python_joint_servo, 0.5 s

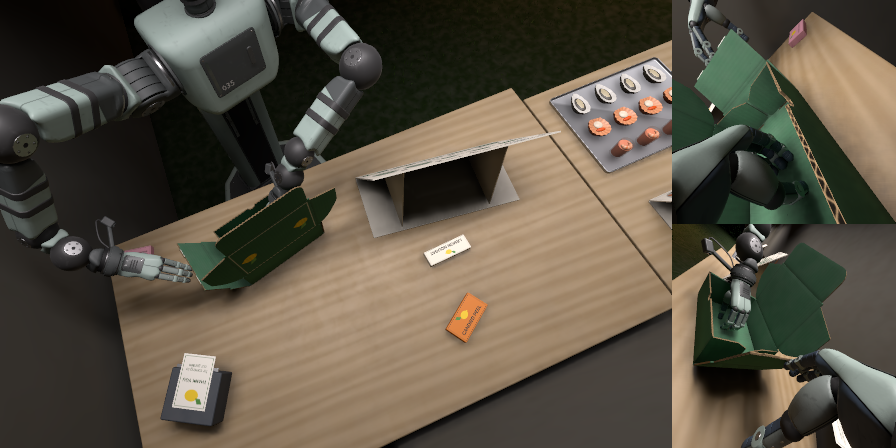R joints 146 39 -55 107 -65 -26 -72, 371 -409 908, 9 23 -97, 76 62 21, 81, tips 12 -11 103, 17 89 104, 3 90 105, -11 90 102. L joints 95 0 64 93 27 5 -77, 395 -158 796, 0 0 -100, -17 99 0, 26, tips 13 -20 105, 18 -59 105, 4 -59 105, -11 -59 102. Torso joints 683. Base. Camera 818 -199 1732, -32 18 -93, 63 78 -6
right.servo_j([2.545, 0.677, -0.960, 1.868, -1.141, -0.461, -1.254])
right.gripper.move(0.081)
right.move_thumb(0.012, -0.011, 0.103)
right.move_index(0.017, 0.089, 0.104)
right.move_middle(0.003, 0.090, 0.105)
right.move_ring(-0.011, 0.090, 0.102)
left.servo_j([1.656, -0.008, 1.110, 1.628, 0.471, 0.091, -1.350])
left.gripper.move(0.026)
left.move_thumb(0.013, -0.020, 0.105)
left.move_index(0.018, -0.059, 0.105)
left.move_middle(0.004, -0.059, 0.105)
left.move_ring(-0.011, -0.059, 0.102)
torso.move(0.683)
base.move(0.000, 0.000, 0.000)

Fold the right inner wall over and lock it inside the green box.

right.servo_j([2.496, 0.713, -0.860, 1.786, -1.213, -0.602, -1.340])
right.move_thumb(0.012, -0.011, 0.104)
right.move_index(0.018, 0.091, 0.104)
left.servo_j([1.651, -0.006, 1.105, 1.627, 0.466, 0.094, -1.356])
left.move_thumb(0.013, -0.020, 0.104)
left.move_index(0.018, -0.059, 0.106)
